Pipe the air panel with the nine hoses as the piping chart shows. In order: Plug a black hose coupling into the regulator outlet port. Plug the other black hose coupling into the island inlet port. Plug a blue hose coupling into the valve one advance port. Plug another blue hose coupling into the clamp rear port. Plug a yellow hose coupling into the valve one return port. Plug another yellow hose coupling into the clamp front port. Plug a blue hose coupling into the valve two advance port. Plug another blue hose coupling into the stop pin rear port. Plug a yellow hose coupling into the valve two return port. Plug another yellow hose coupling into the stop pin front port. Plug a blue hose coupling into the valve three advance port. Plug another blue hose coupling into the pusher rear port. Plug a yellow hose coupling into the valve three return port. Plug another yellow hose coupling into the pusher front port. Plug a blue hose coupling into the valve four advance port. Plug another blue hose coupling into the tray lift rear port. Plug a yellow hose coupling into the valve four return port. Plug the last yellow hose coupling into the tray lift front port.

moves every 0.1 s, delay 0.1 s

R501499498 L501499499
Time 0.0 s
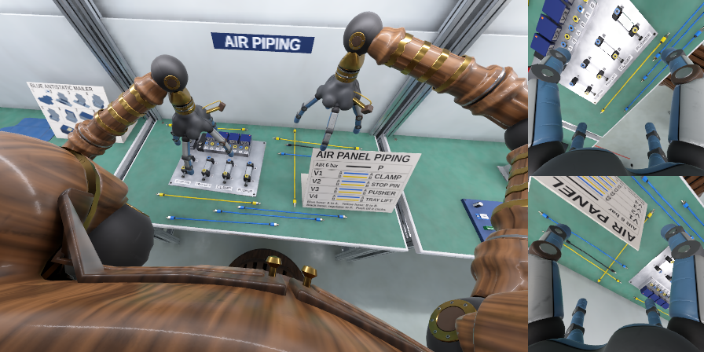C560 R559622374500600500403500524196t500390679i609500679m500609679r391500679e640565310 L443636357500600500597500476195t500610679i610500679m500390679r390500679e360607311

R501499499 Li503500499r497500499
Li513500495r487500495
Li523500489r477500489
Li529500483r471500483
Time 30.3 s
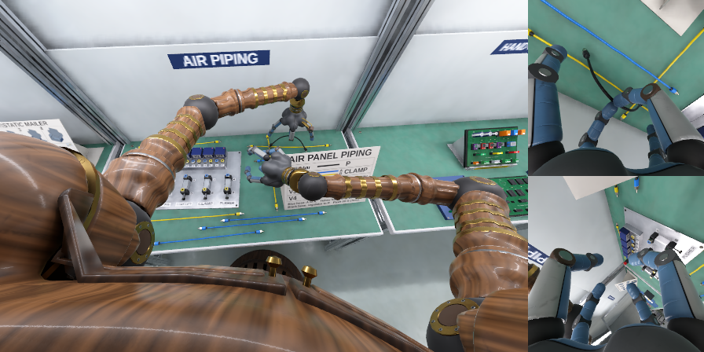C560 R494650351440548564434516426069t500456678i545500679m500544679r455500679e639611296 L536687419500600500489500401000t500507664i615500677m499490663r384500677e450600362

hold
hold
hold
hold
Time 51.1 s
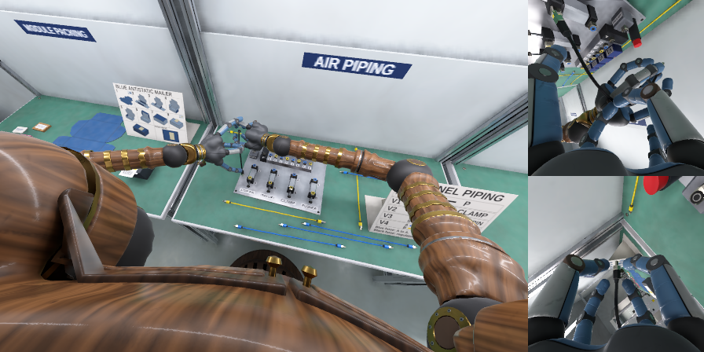C560 R472666407431537563440520423033t500474679i527500679m500527679r473500679e610617315 L474658377569547555428540557000t500507664i615500677m498490664r384500677e343584289

Rt500512500i487500500m500487500r513500500
Rt500504498i493500497m500493497r507500497
Rt500510494i484500491m500484491r516500491
Rt500515490i478500486m500477485r522500486
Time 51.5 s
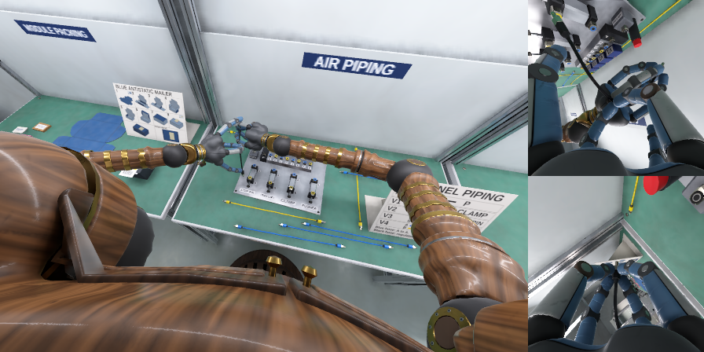C560 R472666407431537563440520423014t500483678i516500678m500516678r484499677e610617315 L474658377569547555428540557000t500507664i615500677m498490664r384500677e343584289

Rt500518490i477500485m500476485r523501486
Rt500515491i479499487m500479487r519502488
Rt500510495i485498492m500485492r513502493
hold
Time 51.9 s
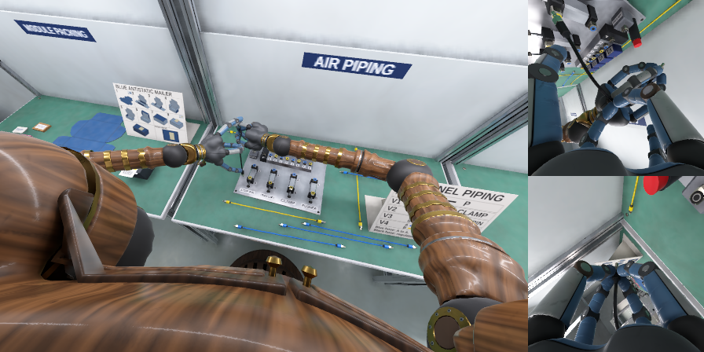C560 R472666407431537563440520423011t500485677i515501677m500515677r486499677e610617315 L474658377569547555428540557000t500507664i615500677m498490664r384500677e343584289

hold
R502500499498501500500t500511494i484498491r513503493 L501499499498500499500
R503502499495501499500 L501498500496501499500
R505504499493502498500 L501497502493502498500
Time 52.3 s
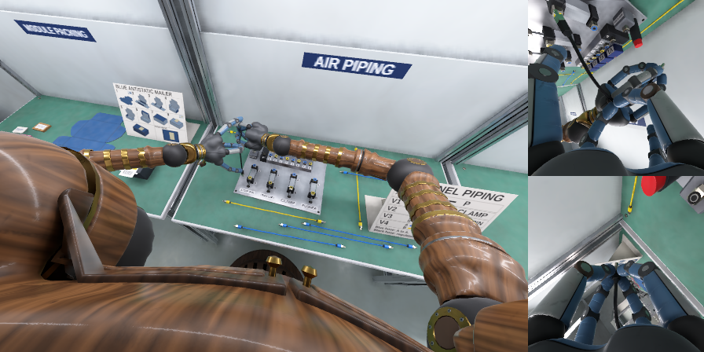C560 R472667407432540562439518423011t500485678i516501678m500516678r486499677e610615316 L474658377570548553429542556000t500507664i615500677m498490664r384500677e343581291

R506505500490503497500t500513493i482497489m500482489r516502491 L501497504490503497500
R506507499487503496500t500514491i479497487m500479487r518502489 L501497506487504497500
R508508500484503495500t500516490i477496485m500477485r521503487 L501497508485504496500
R509510500483504494500r520503487 L501497510483504495500
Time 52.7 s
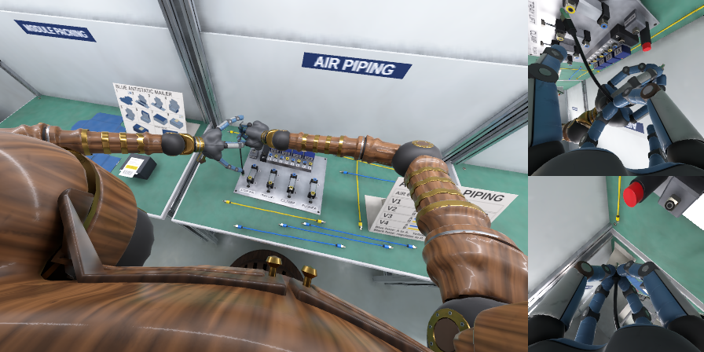C560 R475671407438554556436507423010t500486677i515501678m500515678r486499677e608599324 L474658380575552540434556550000t500507664i615500677m498490664r384500677e347564304

R509510500483504494500 L501498511483505495500
R509509499483504495500 L501498512484505496500
R509508500483504495500 L501499512484504496500
R508508500484503494500e463446518 L501500512485504496500
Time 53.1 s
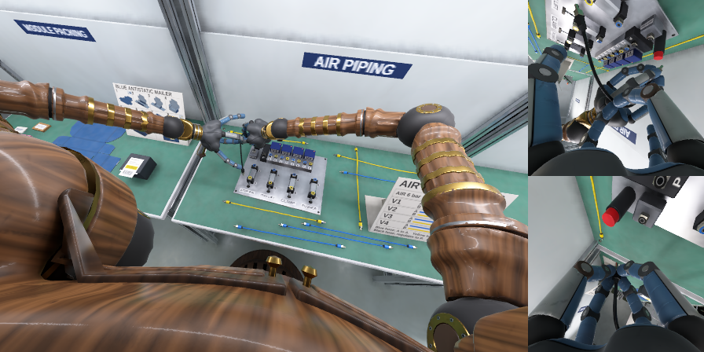C560 R479677407446572544431492428010t500486677i515501678m500515677r486499677e599577333 L474657385582554521442573537000t500507664i615500677m498490664r384500677e359547321

R508506501486503495500e469463512 L500500511487504496500
R507506500487503495500e476482507 L500501511488504497500e526495527
R507508500486504495500e484503504 L501503513486504497500e524504526
R508510499484504495500t500514491i479495487m500480488r517504490e490522501 L502504515485504496500e523514526
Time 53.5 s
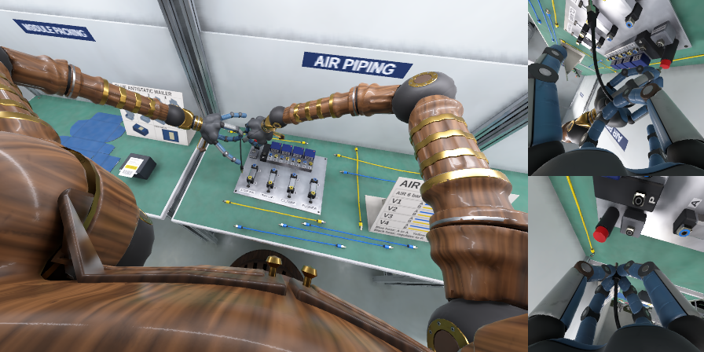C560 R483680409454583531426484435010t500486677i515501678m500515677r486499677e590567336 L475658390586551505449583524000t500507664i615500677m499490664r384500677e370543333

R508512498484503496500t500512493i482494489m500482490r514504492 L502507515485504496500e519524523
R507512499486503496500t500511493i484494490m500485491r512504493 L501510513487504496500e515530519
R505514498489503497500 L500513510490503497500e510532513
R503514498493502498500t500512493i483495490m500483491r513504493 L500514507493502498500e506532508
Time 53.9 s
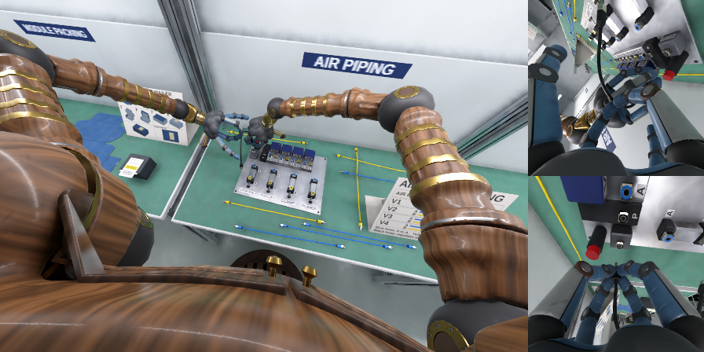C561 R486687408460591515422475442011t500485678i516500678m500515678r486499677e586577336 L474662395589545490455589509000t500507664i615500677m499490664r384500677e375554340

R503513498496501498500i484495490m500485491r512504493 L500514503496501499500e504528505
R503511499498501499500t500512493 L501512501e502523503
R502508498i484494490 L501509500e499518501
R501505498 L500506499500499500500e499515499
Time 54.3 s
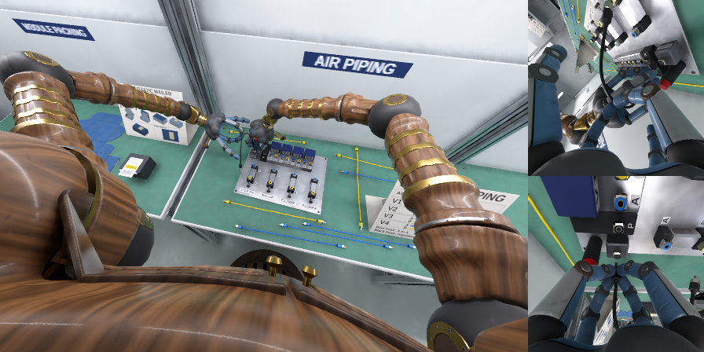C560 R486692407462592511421474445011t500485678i516500678m500515678r486499677e583581335 L474668397589544487457590506000t500507664i615500677m499490664r384500677e375563340

hold
R500499499 L501500499
R500499499
L501499499
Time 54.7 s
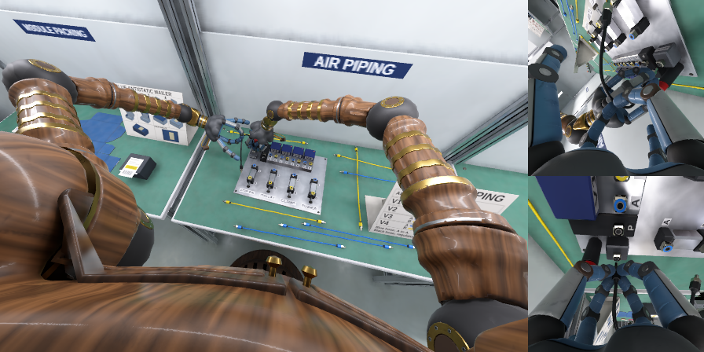C560 R486693408462592511421474445011t500485678i516500678m500515678r486499677e583582336 L474669397589544487457590506000t500507664i615500677m499490664r384500677e375565340

hold
hold
hold
hold
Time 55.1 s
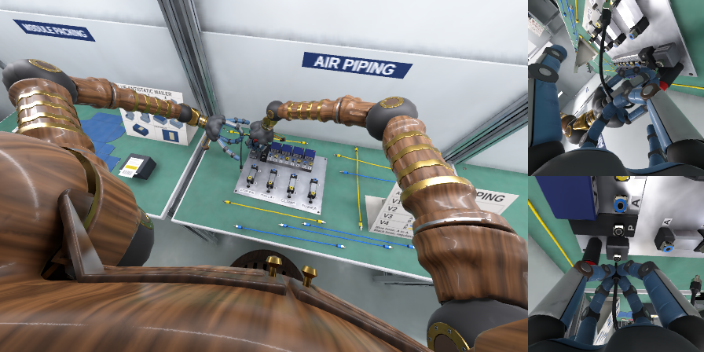C560 R486693408462592511421474445011t500485678i516500678m500515678r486499677e583582336 L474669397589544487457590506000t500507664i615500677m499490664r384500677e375564340

R502501498500500502500
R503503498500500504500t501517489i476494484m499478486r519504488
R503505498500500503500t501519488i474494483m499475484r521504487
R502505498
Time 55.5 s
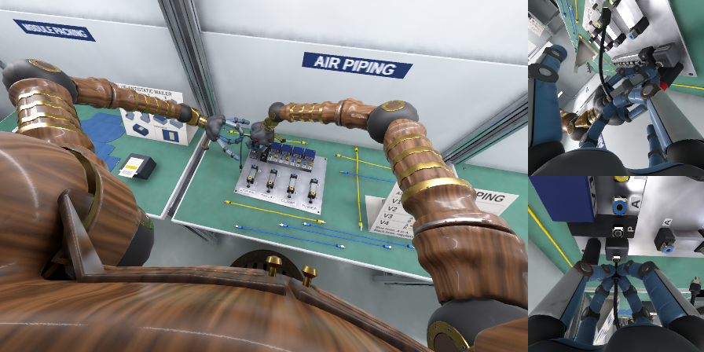C560 R487695407459590511422471445010t500485677i515500678m500515677r486499677e585585335 L474669397589544487457590506000t500507664i615500677m499490664r384500677e375564340

R501505498r521504487
R500505498i474494483
Ri474493482
Rt501521486i470493479m499471481r525504484
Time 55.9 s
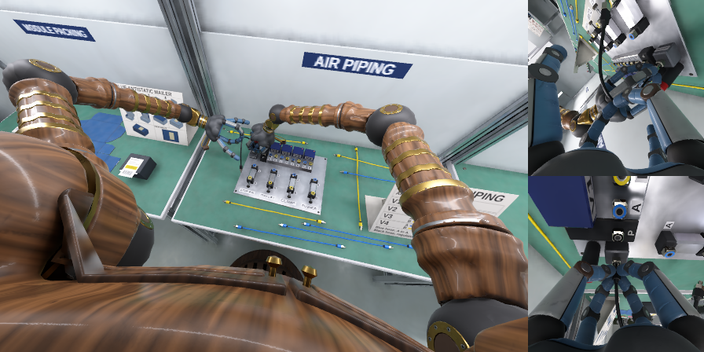C560 R487697408458590511422471445010t500486677i515500678m500515677r486499677e584587335 L474669397589544487457590506000t500507664i615500677m499490664r384500677e375565340

Rt501524483i467494475m499468477r528504480
Rt501526481i464494472m499465473r532503477
R501502499t501526481
R501506499t501526482r531504477
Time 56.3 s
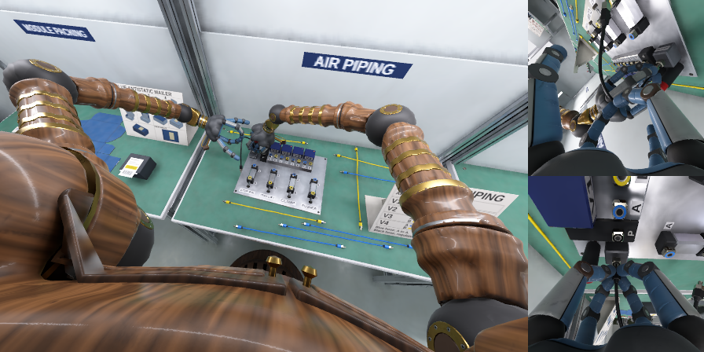C560 R487697408458590511422471445009t500486677i515500677m500515677r487499677e584587335 L474669397589544487457590506000t500507664i615500677m499490664r384500677e375565340

R501510498t501525482i464493472m499465474
R500514499
R501517499
R501516498t500523484i464499472m499464472r534500473
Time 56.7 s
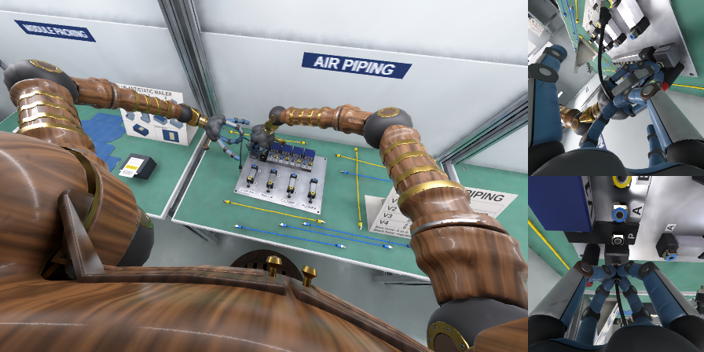C560 R487700408458590511422471445008t500487676i515502677m501515677r487500676e583590335 L474669398589544488457590506000t500507664i615500677m499490664r384500677e375565341

R500511498 Lt500481482
R500506498e494504500
R500502498e495501501
R500501498e497502500
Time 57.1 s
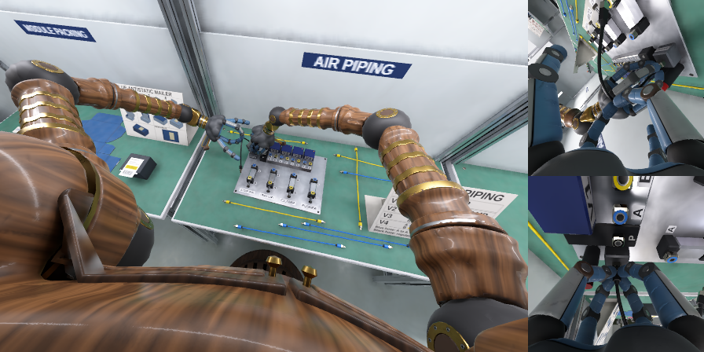C560 R487700408459590511422471444008t500487676i514503677m501515677r487500676e583589335 L474669398589544487457590506000t500507664i615500677m499490664r384500677e375565341

Lm501528473
R500501498
hold
hold
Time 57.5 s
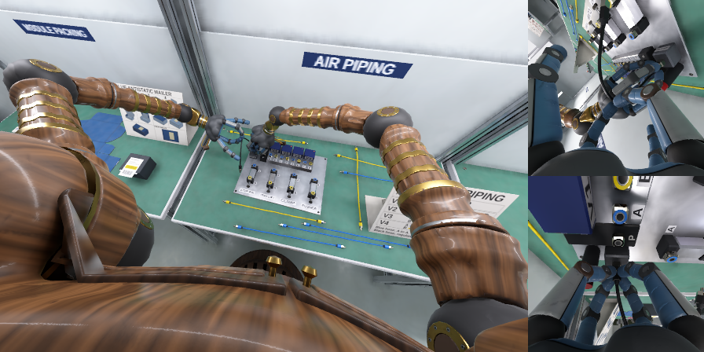C560 R487699408459590511422471445008t500487676i514503677m501515677r487499676e583588334 L474669397589544487457590506000t500507664i615500677m499490664r384500677e375564340

hold
hold
hold
hold
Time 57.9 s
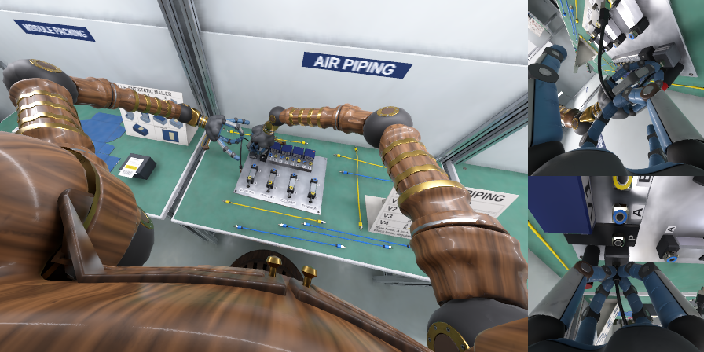C560 R487699407459590511422471445008t500487676i514503677m501515677r487499676e583588334 L474669397589544487457590506000t500507664i615500677m499490664r384500677e375565340

hold
hold
hold
hold
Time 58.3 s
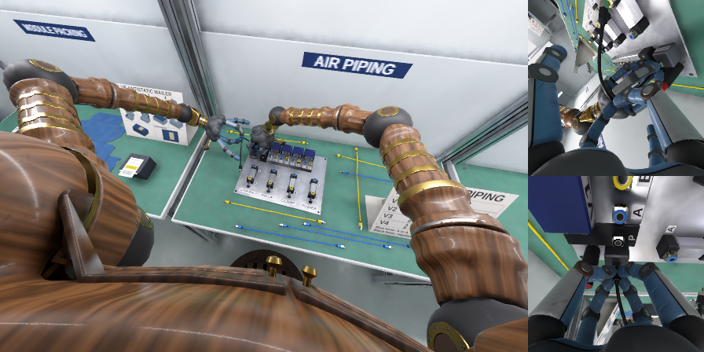C560 R487699407459590511422471445008t500487676i514503677m501515677r487499676e583588334 L474669397589544487457590506000t500507664i615500677m499490664r384500677e375565340

hold
hold
hold
hold
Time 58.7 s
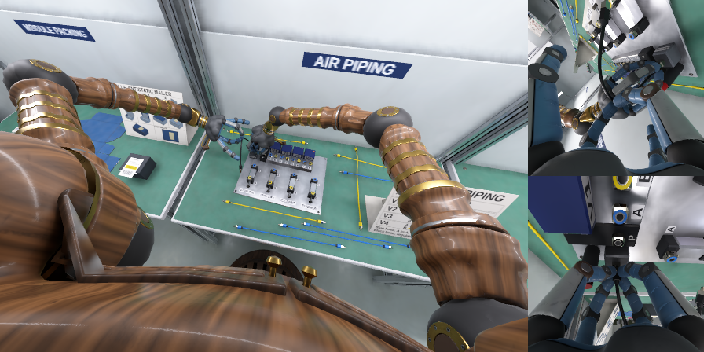C560 R487699407459590511422471445008t500487676i514503677m501515677r487499676e583588334 L474669397589544487457590506000t500507664i615500677m499490664r384500677e375565340

Ri465497473r534501474
hold
Rt500515491i476498484m499475484r523501485
Rt500504498i494499497m500494497r506500497 L500498498498500501500e503505503
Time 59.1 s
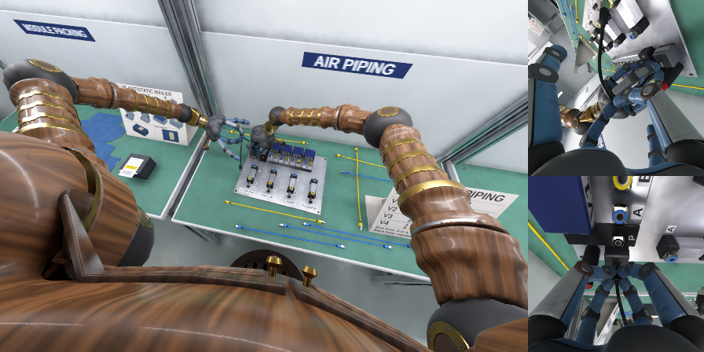C560 R487699408459590511422471445009t500487676i514503677m501515677r487499676e583588334 L474669397589544487457590506000t500507664i615500677m499490664r384500677e375565340

Rt500499500i501500500m500501500r499500500e497507499 L501498499496500502500e505503504
Rt500499500i501500500r499500500 L502498499495501504500e508499507
Rt500498499i501500499m500501499r499500499 L502498499493501505500
Rt500497500i502499500m500501499r498500499 L502499499491500505500e511500509
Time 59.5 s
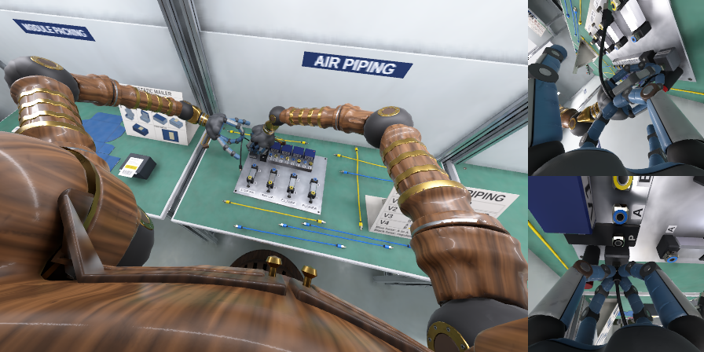C560 R487699408459590511422471445013t500486676i516503677m501518678r485499677e584588334 L475668397587546484453588500000t500507664i615500677m499490664r384500677e376563341

R500499498t500491501i508499501m499507500r492500500 L502498500490500507500e510502508
R500494498t500481503i517497502m499515500r483500501 L503498499488501508500e514503511
R501488498t500476503i526497502m499519501r480500502 L504499499486501509500e519503514
R506481497499500501500t500484502i519498501r484501502 L504499500486501509500e521504515
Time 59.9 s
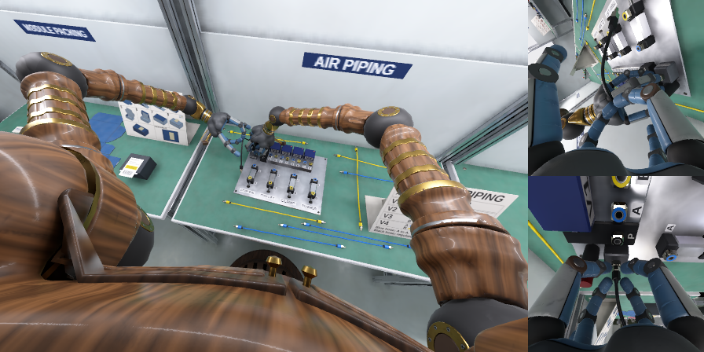C560 R487698407458590511422471445036t500472677i527501678m500527678r474499677e584588334 L475669397582551474444582485000t500507664i615500677m499490664r384500677e380563344

R512477495496500501500t500494501i509499501 L505498499486501509500e521505515
R522475492493499501500i500500501r495501501 L505499499486501509500e522507515
R531475489490498502500 L504499499486501509500
R540474486487498503500r499500500e525499493 L505499499486501509500e522515513
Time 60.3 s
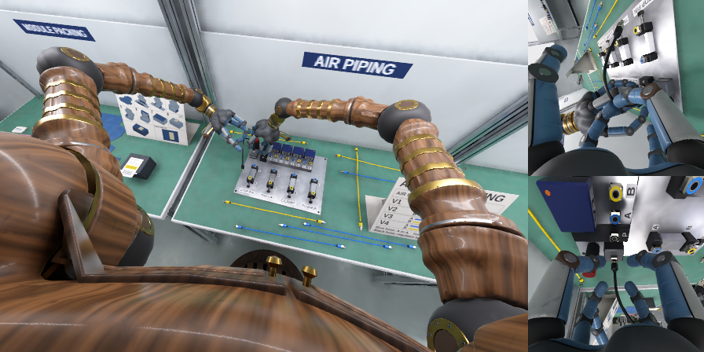C560 R496687404457590502423465447058t500462679i539500679m500539679r461500679e594582333 L477669397574555460433566467000t500507664i615500677m499490664r384500677e391562351

R543475483485498503500e523498493 L505500500486501509500e521522510
R535477480484497503500e515502494 L504501499485501509500e523523511
R523482477483497503500 L504500499485501509500e525522511
R508486475482497503500 L504500499486501509500e525523510
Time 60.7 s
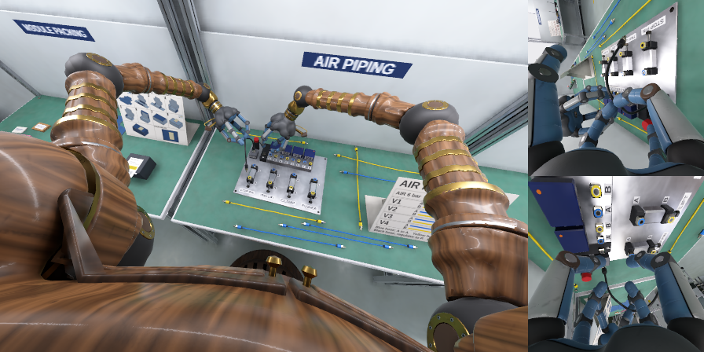C560 R510678396454587481426450454058t500462679i539500679m500539679r461500679e603581330 L478669397566553447425547454000t500507664i615500677m499490664r384500677e397570355

R497490471481497503500 L504501499487501508500e525525509
R490491469481497503500 L504501499487501507500e526528508
R487491469481497503500 L503500499489501506500e523526506
R487492468480497503500 L503499498491501506500
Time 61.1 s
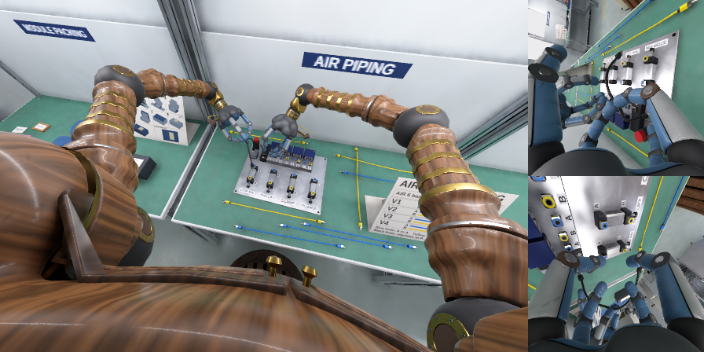C561 R507673382451576457430437468058t500462679i538500679m500539679r461500679e599585331 L479669397559549436420529448000t500507664i615500677m499490664r384500677e405578358

R488493470481497503500 L503499498493500505500e518517504
R490494476485498503500 L503499499495500503500
R493497483490498502500 L502500498496500502500e514516502
R497498491495499501500
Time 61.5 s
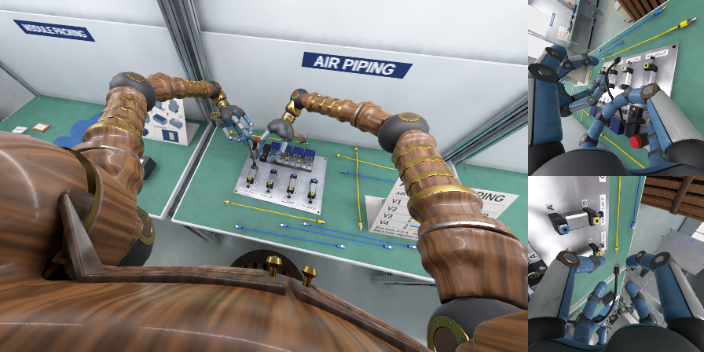C561 R503671372451563440433429481058t500462679i538500679m500539679r461500679e593591331 L479669397557546432418520446000t500507664i615500677m499490664r384500677e409583359

R500499496
hold
hold
hold
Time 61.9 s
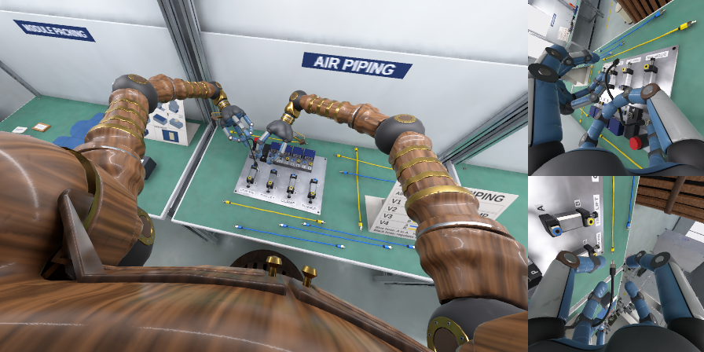C560 R503671371451562439433428482058t500462679i538500679m500539679r461500679e592592331 L479670396556546432418519446000t500507664i615500677m499490664r384500677e410583359

hold
hold
hold
hold
